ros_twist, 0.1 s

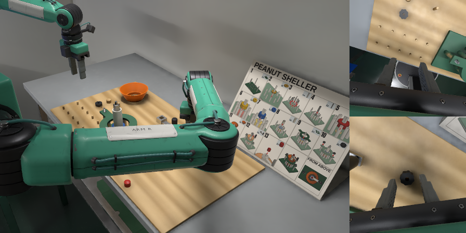R 679 -220 45, 0 0 -100, 47 -88 0, 44. L 515 211 201, 0 0 -100, 0 -100 0, 44. Camera -71 -777 723, 63 55 -54, 66 -75 1

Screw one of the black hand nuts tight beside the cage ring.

right_twist: {linear: {x: -0.002, y: 0.001, z: -0.016}, angular: {x: 0.00, y: 0.00, z: 0.00}}
right_gripper: {position: 0.040}
left_twist: {linear: {x: 0.000, y: 0.000, z: 0.000}, angular: {x: 0.00, y: 0.00, z: 0.00}}
left_gripper: {position: 0.044}
